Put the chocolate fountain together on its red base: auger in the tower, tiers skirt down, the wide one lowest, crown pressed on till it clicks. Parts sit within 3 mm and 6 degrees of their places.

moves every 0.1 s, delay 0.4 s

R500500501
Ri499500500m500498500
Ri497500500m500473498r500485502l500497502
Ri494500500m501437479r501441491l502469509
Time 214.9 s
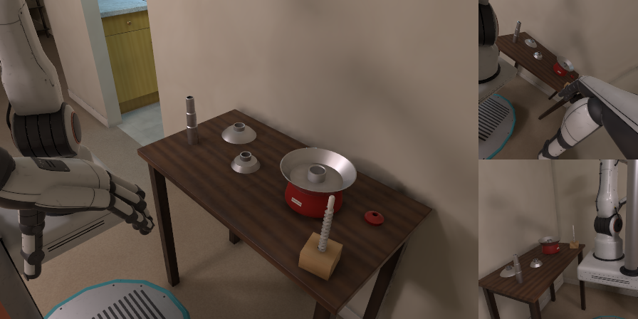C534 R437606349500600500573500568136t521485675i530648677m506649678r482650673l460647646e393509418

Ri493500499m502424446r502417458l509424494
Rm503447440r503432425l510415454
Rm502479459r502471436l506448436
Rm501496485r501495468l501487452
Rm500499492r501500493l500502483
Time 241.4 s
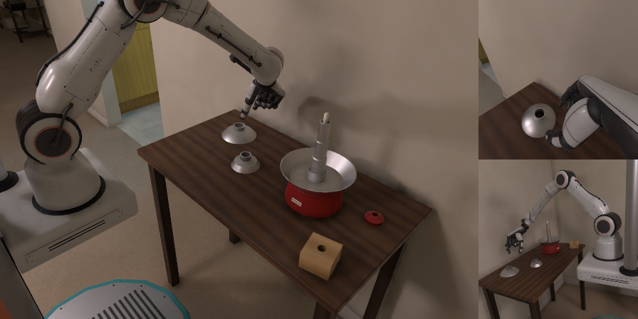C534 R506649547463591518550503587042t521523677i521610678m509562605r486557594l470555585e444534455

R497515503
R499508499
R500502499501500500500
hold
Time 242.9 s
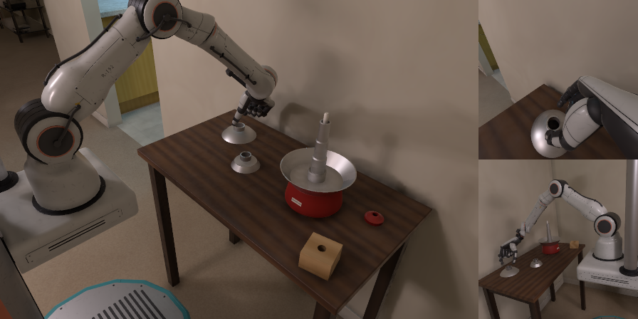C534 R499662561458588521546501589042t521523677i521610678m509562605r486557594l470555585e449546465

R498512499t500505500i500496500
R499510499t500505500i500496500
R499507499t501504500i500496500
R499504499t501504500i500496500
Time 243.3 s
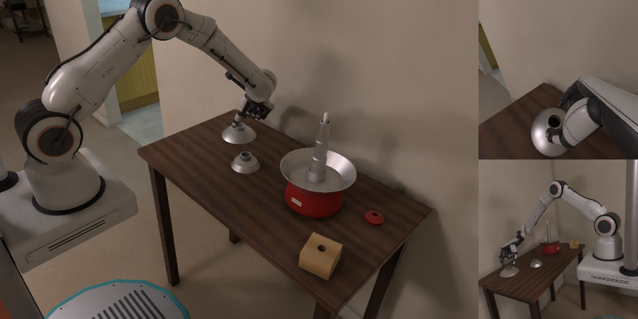C534 R499665560458588521546500589035t521528677i521606678m509562605r486557594l470555585e450547466

R500502499t500504500i500496500
Rt500504500i500496500
Rt499500500i499500500
Rt500510497i500491498m500500498r500500498l500501498
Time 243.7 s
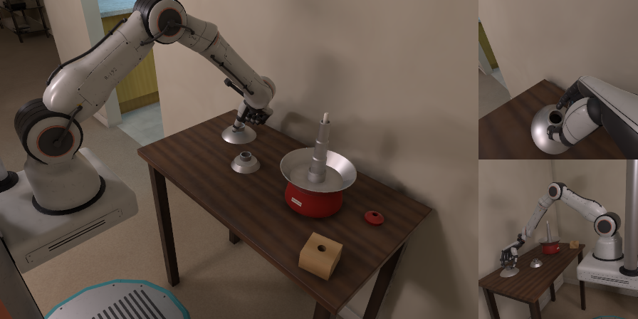C534 R498671560458588522546500589026t521535677i522602678m509562605r486557594l470555585e451549467

Rt501520494i502481495m500500495r500500496l501500496
Rt502527492i503474493r500500496l501501496
R499498499t503525493m500500495r500500496l501501496
R499490499i504474493m500500496r500500496l501501496
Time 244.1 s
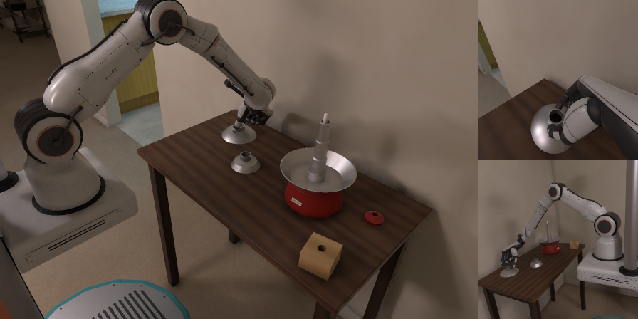C534 R498671560459588522546500589023t521537677i521600678m509562605r486557594l470555584e451550467

R500479499t503525493m500500496r500500496
R503465495m500500496r500501496l500501497
R506456488500501501500m500500496r499501496l500501497
R512453477500502501500m500500496r499501496l500501497
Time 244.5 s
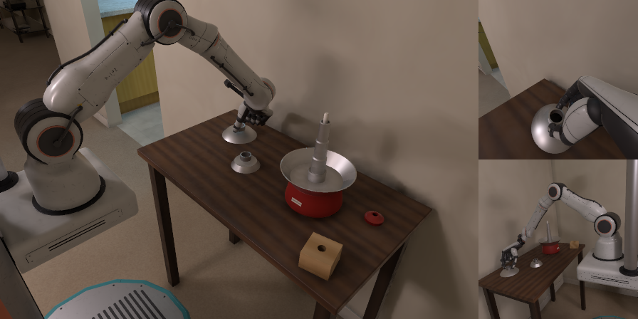C534 R498671560458588522546500589020t521539676i521598677m509562599r486557589l470557580e451549467

R517458468500503500500m500500496r499501496l500501497
R520463463499503500500
R521465461499503501500m500502498r500502498l500501498
R522467460500503501500
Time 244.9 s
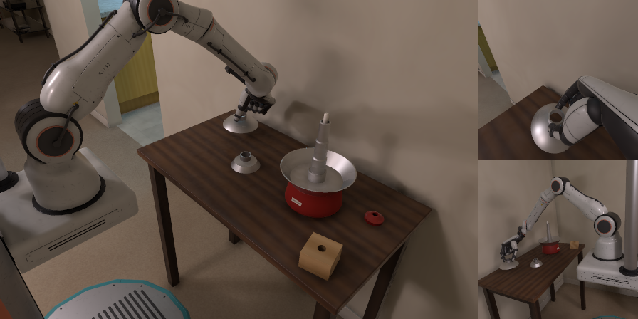C534 R500655557459588523547499588020t521539676i522598678m509562594r486557584l470558575e448542463

R521468461500503501500
R522467460499503501500m500500499r499502499
R522467460499504501500
R523467459499504501500
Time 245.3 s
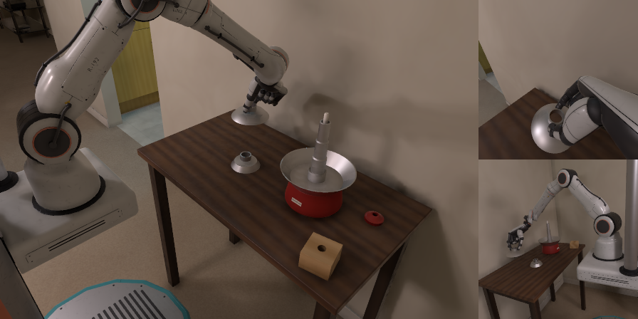C534 R511638539461588525552499585021t521539676i522598678m509564590r486559580l469559572e444531450

R521468460499503500500
R521468460499503500500
R521467459500503501500
R521467459500503501500
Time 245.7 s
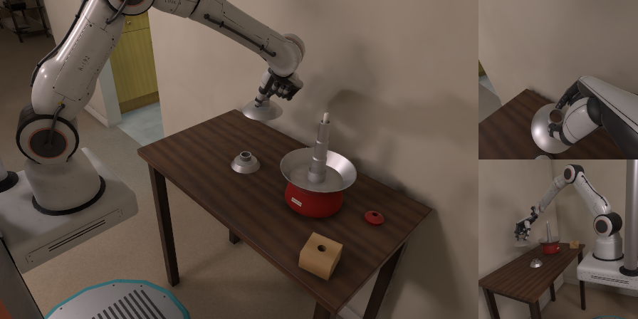C534 R519626524462588528557499582021t521539676i522598678m509564589r485561579l469559572e442528443

R521468460499503500500
R521468460499504500500
R521467461500504501500t504525493
R522467461500503501500
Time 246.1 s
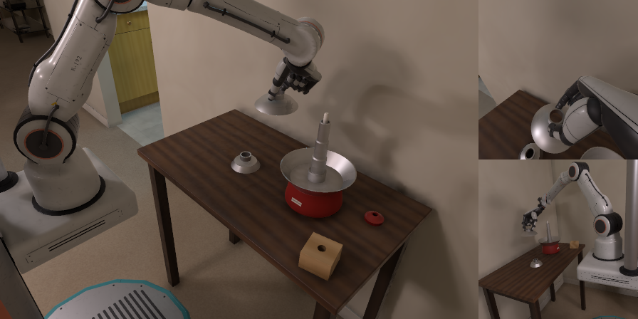C534 R529612507463588530562499579021t521539676i522598678m509564589r485561579l469559572e441525435

R523469461499503500500
R523470461499504500500
R521471460500504500500
R521477460500504500500
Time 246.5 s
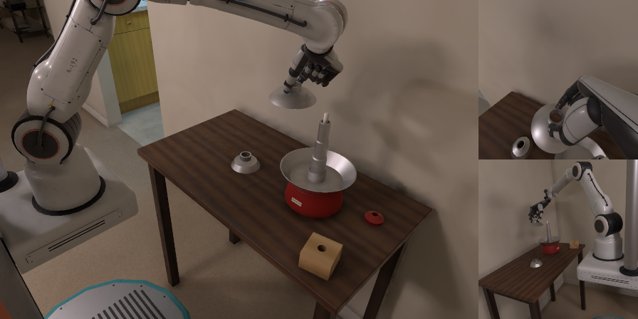C534 R539598490465588532566499575021t521539676i522598678m509564589r485561579l469559572e441524429

R520486463500503501500
R515503471500503501500
R511520478
R504531487
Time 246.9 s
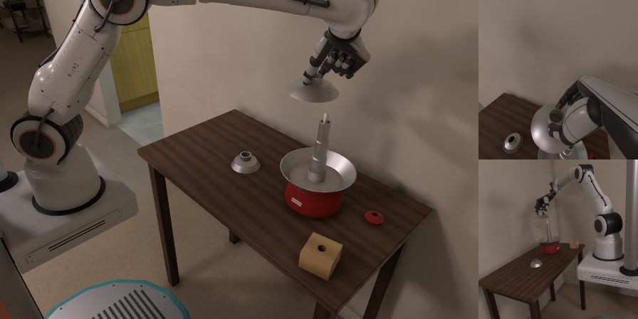C534 R550584471468589534571499570021t522539676i522598678m509564589r485561579l469559572e447528422

R500534494
R498531498
R498526499500501499500
R498522500
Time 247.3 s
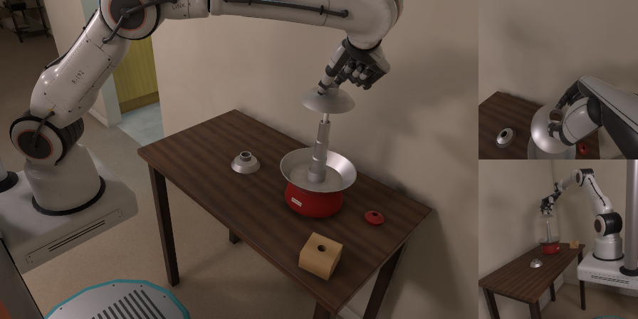C534 R556589462468588535573500568021t522539676i522598678m509564589r485561579l469559572e451532419

R498517500
R499509500
hold
R498498500
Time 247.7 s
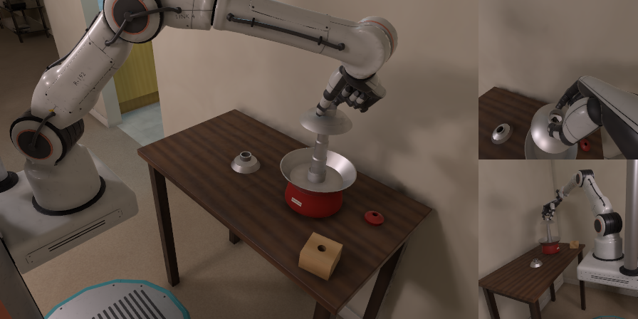C534 R556603461468588535573500568021t522539676i522598678m509564589r485561579l469559572e453533418

hold
R498499501
R498502501499500500500
R497506502498500499500
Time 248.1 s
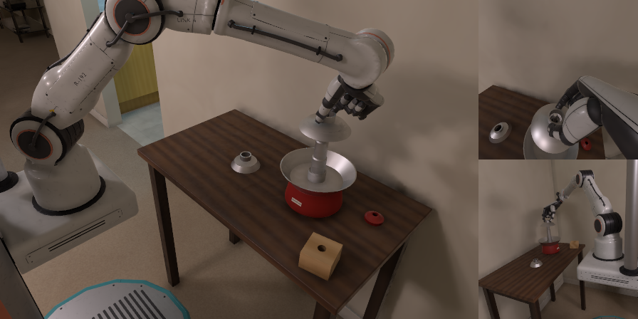C534 R556607461468588535573500568021t522539676i522598678m509564589r485561579l469559572e453534418

R498511501
R499514500
R499520499
R498523499
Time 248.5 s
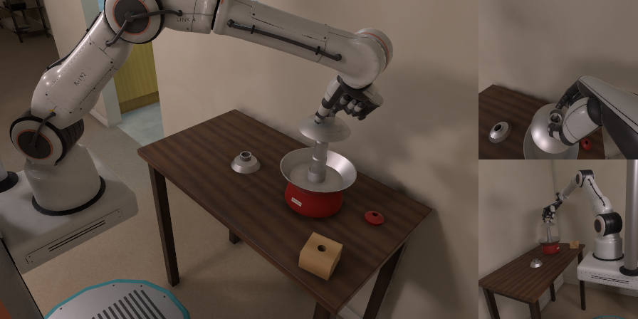C534 R556608461468589534573500568021t522539676i522598678m509564589r485561579l469559572e453534419

R499524499
R499525499
R499526499t504525493i502475493
R499524500
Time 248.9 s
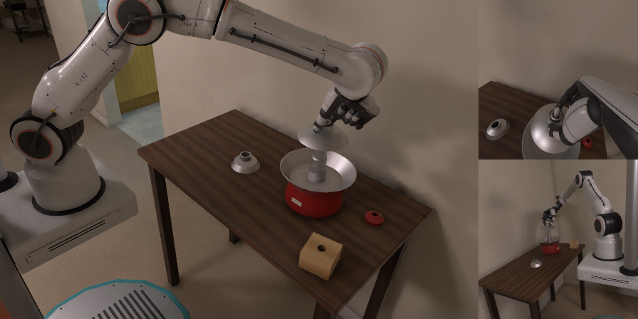C534 R556616461469589533573500568021t522539676i522598678m509564589r485561579l469559572e454534419

R499522500
R498519501
R498514501
R498509501
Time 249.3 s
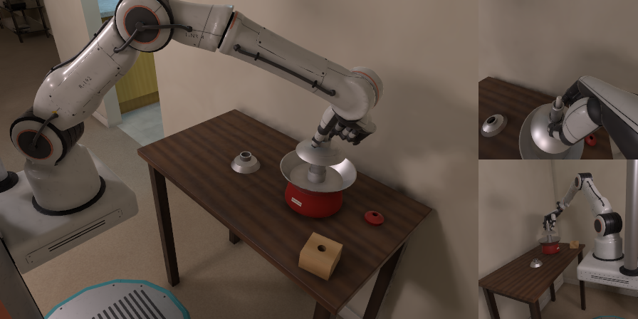C534 R556627461469589533573500568021t523539676i521598677m509564589r485561579l469559572e457537419

R498504500
hold
hold
hold
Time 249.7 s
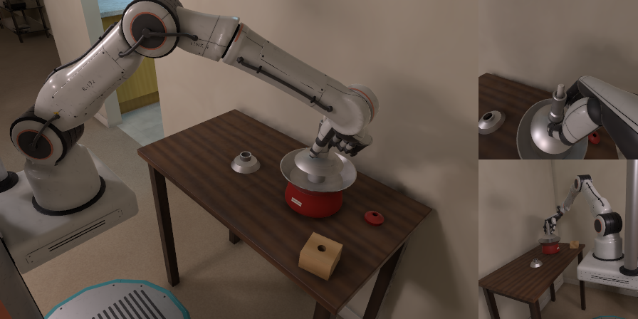C534 R556635461469589533573500568021t523538676i521598677m509564589r485561579l469559572e459540419

Rt501525493
R497498500
hold
hold
R498499500
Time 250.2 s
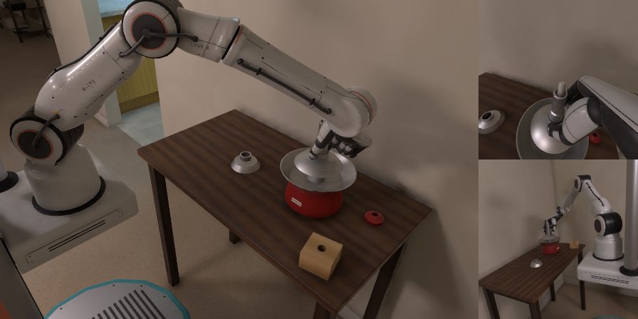C534 R556636461469589533574500568021t523538676i521598677m509564589r485561579l469559572e459540419

hold
Rt501519495i503481495
R498499500500499500500t500506499i501493499
Rt500499500i500501500
R499498500500498500500t500499500i500501500
R499496499t500498500i500501500
R501489498500500500500t500498500i500501500
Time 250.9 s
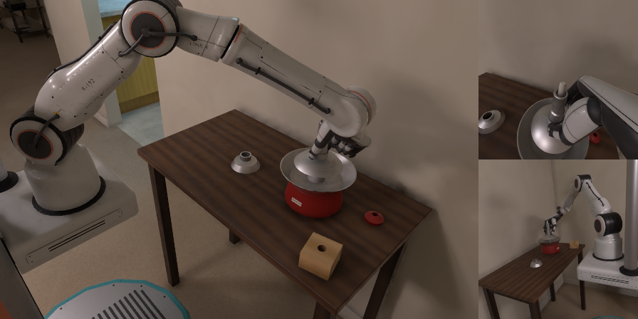C534 R555636461469589533574500568021t522538676i521598677m509564589r485561579l469559572e459540419

R502479496500501500500t500493500i500505500m500499503r500499502l500499502
R502464495500502500500t500489500i501510500m500499508r501496505
R501454496i501507500m500497510r500498508l501497507
R500448500m500499510r500499505l501499504
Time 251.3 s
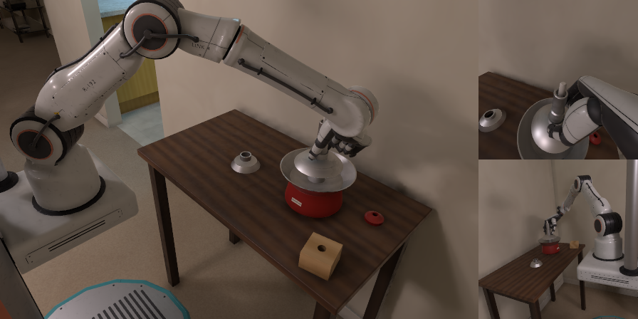C534 R555636461468589533572500570025t522536676i520601678m509564589r485561579l469559572e460541419

R499449504m500500508r500500503l501498507
R495461511500499500500r500500503l501499506
R491477520499498500500t499499500m500500503r500500503
R487496531499497500500r500500503
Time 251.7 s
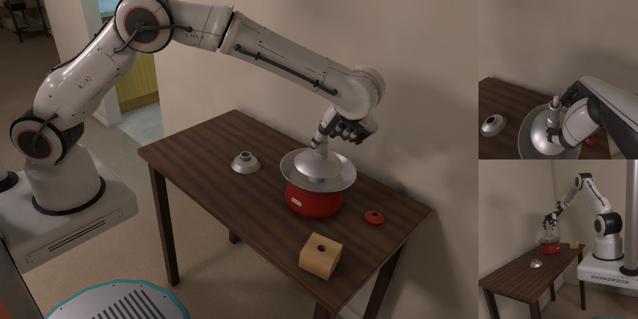C534 R557622459469589534574500568038t522526676i521609678m509562596r486557585l469557575e456537418

R483511538499497499500m500500501r500500503l500500501
R479519542500497499500r500500503
R474521545500497499500
R471522543499497498500
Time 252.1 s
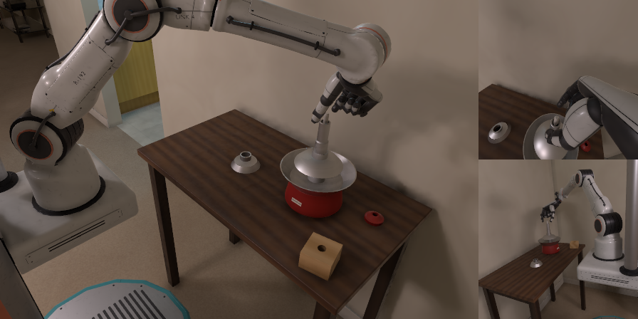C534 R555605464469589533573500569040t522525676i521609678m509562604r486558590l470556583e452533420

R468523539499497498500
R464523534499497498500
R460524531499497499500
R457524527499497499500
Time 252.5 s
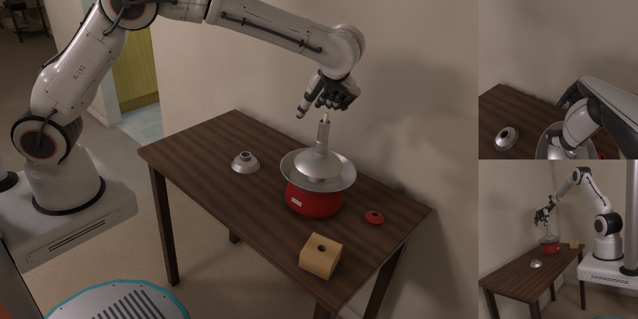C534 R545614484468590530569500572040t521524676i521609678m509562605r486558593l469556584e446528429

R455524523499496498500
R455523519500497498500
R455526516500497499500
R461535511499497500500
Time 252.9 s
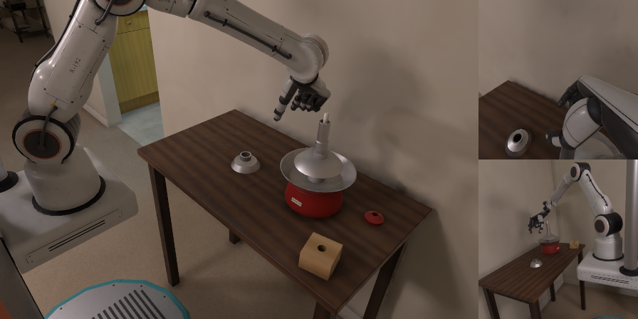C534 R532623497469591526566501575040t521524676i521609678m509562605r486558593l469556584e441525432

R469544508499498500500
R481547505500499500500
R491544503
R496535501
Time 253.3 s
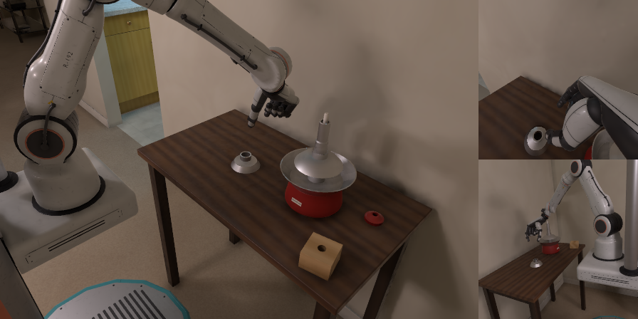C534 R510637507470592524562500579040t521524676i521609678m509562605r486558593l469556584e433520436

R499523499
R500510498
hold
hold
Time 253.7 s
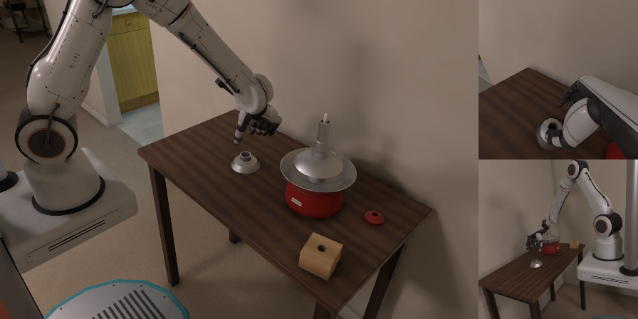C534 R503655509469593522560501580040t521524676i521609678m509562605r486558593l469556584e438524439

hold
hold
hold
hold
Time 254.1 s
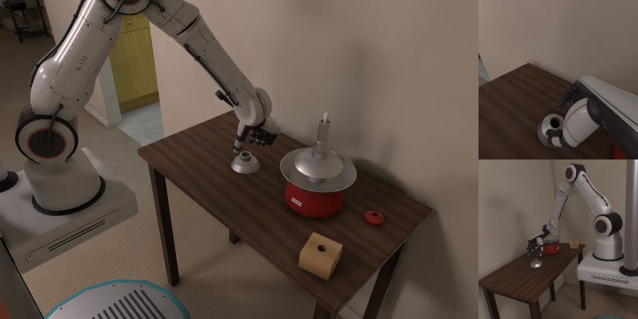C534 R503661509469592523560500580040t521524676i521609678m509562605r486558593l469556584e442527441

R500499499
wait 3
R501504499t500506500i500496500
R503509499
R504513499i500496500
R503515498t500504500i500496500
R501514498t500504500
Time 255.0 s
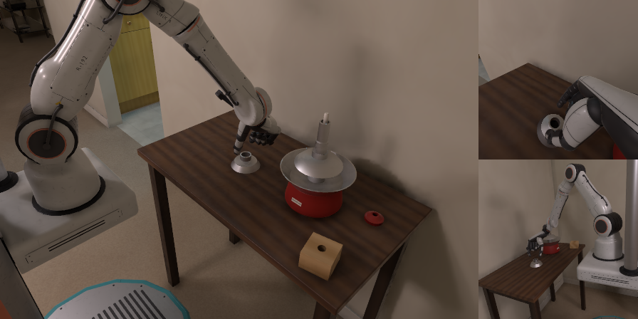C534 R503661509470593523560500580040t521524676i521609678m509562605r486558593l469556584e442527441

R500511498t500504500i500496500
R500507499500500499500t501504500i500496500
R500505499t500504500
R499503500i499496500
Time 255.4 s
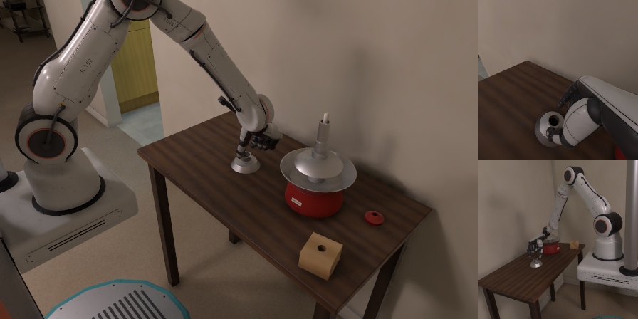C534 R505668509469592522560501580031t521531676i522604678m509562605r486558593l469556584e447531442

R499501500t500503500
R499500499t500504500i500496500
Rt500504500i500496500
Rt500504500i500496500
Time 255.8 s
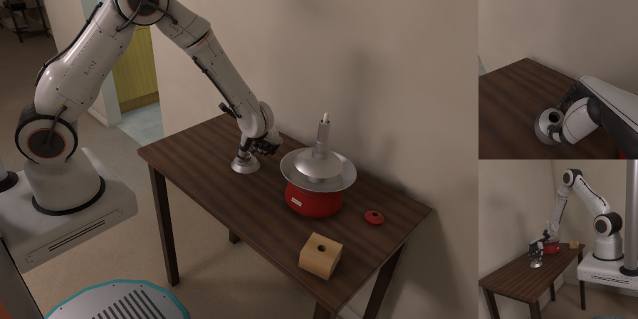C534 R505671508470593523560500580024t521535677i522600678m509561605r486558593l469556584e448532442

Rt500503499l501500500
R499498500t501513497i502487497m500500497r500500497l501500498
R499490500t502523493i503477493m500499495r500500496l501501496
R500479499t502526492i504474492r500500496
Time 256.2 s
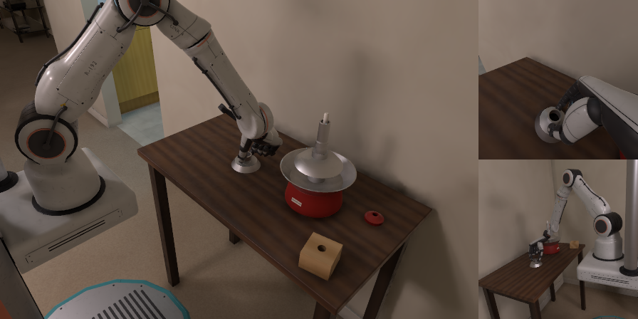C534 R505671508470593523560500580019t521539677i521597678m509561605r486558593l469556584e448533442

R501466498t503526492i504474492m500500495r500500496l501501496
R502456497m500500495r500500496l501501497
R505451495m500500496r500501496l501501497
R509450492m500500496r500501496l500501497
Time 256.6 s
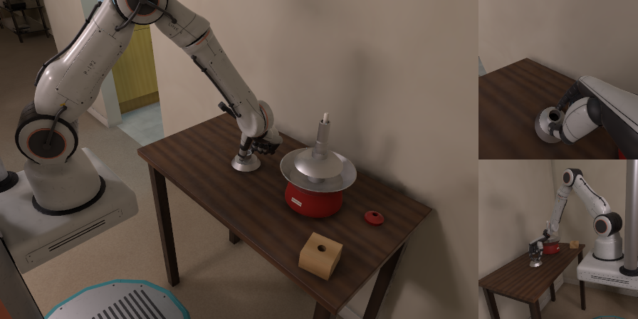C534 R505669508470593523560500580015t522541676i522595678m509561601r486558590l470556581e447532442

R513451488m500500496r500501496l500501497
R516453485m500500496r499501496l500501497
R520453481m500501497r499501497l500501497
R523455477
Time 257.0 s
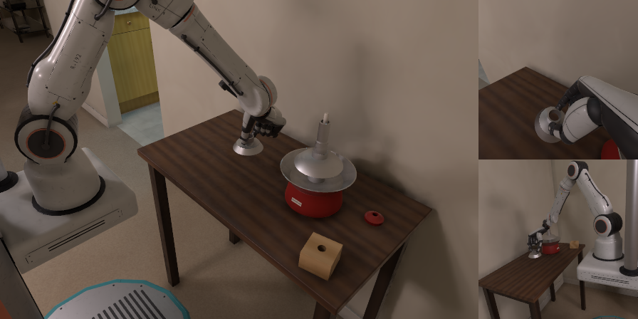C534 R508647506471593523561500579015t521542676i522594678m509561595r486558585l470558577e436522437

R525458475m500502498r500502498
R525461474
R527462474
R528463474
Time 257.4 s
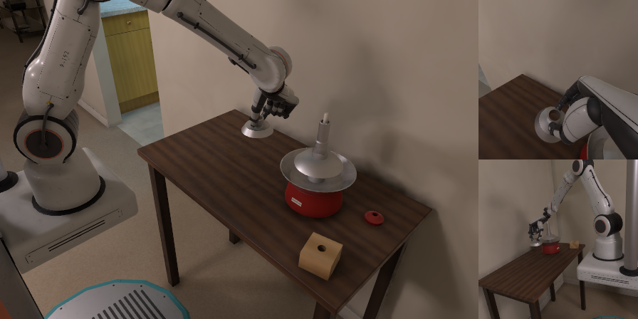C534 R517627498471593523561500580015t521542676i522594678m509562591r486559581l469559573e432519432

R529464473
R528464472
R527463472
R526461472
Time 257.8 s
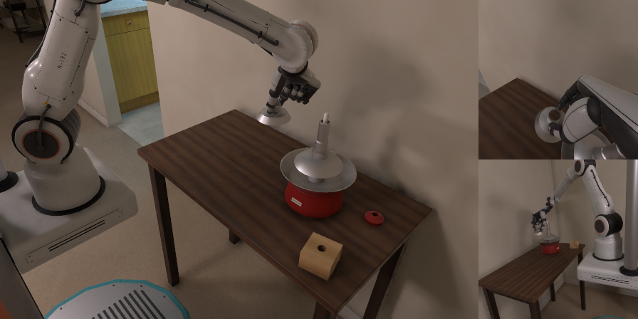C534 R527613489470593523561500580016t521542676i522594678m509563589r486561580l469559572e433520429

R526462473
R527465473
R527474475
R525486478
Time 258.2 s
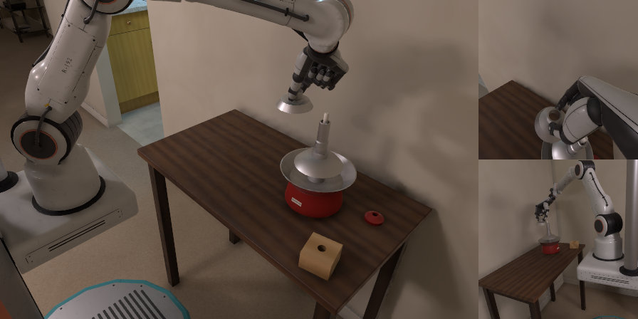C534 R539597477470593523560500580016t521542676i522594678m509563589r486561580l469559572e439523426

R520506483
R513523489
R507531495
R502530498
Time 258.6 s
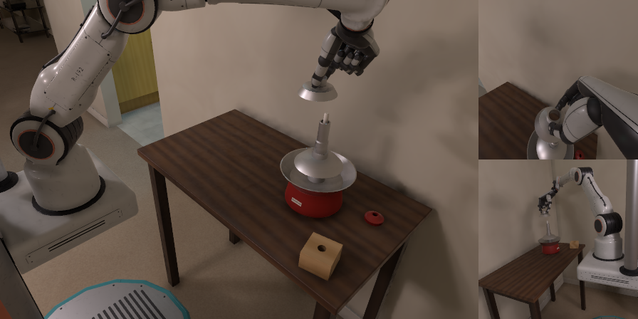C534 R553583464470593522560500580016t521542676i522594678m509563589r486561580l469559572e453533421

R499528499
R498524500
R498521500
R498517501t504523493i502477493m500501499
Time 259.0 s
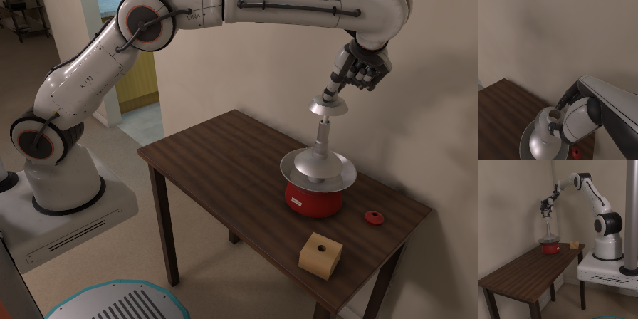C534 R557593461469592523560500580016t521542676i522594678m509563589r486561579l469559572e457538420

R498509500t504520494i502480494
R498501500t503516496i502484496r499501499
Rt502514496i502485496l500501499
Rt501510498i502489498
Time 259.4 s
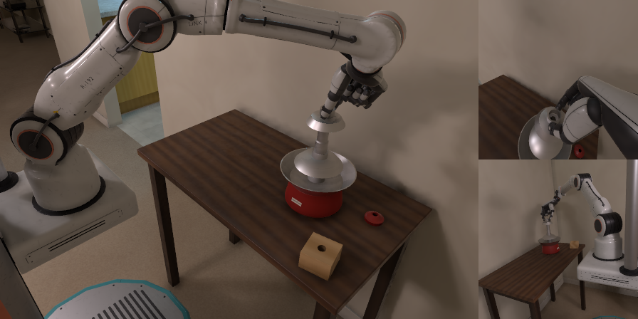C534 R557605461470593523560500580016t522542676i522594678m509564589r486561580l469559572e458538420

hold
hold
Rt501511497l501499500
R498498500
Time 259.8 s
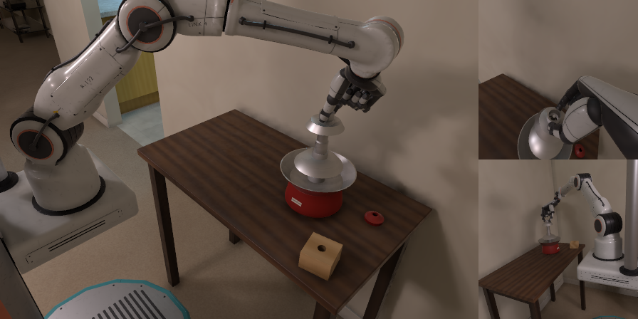C534 R557606461470593523560500580017t523541676i521595678m509564589r485561579l468560572e457538420

hold
hold
R498499500
hold
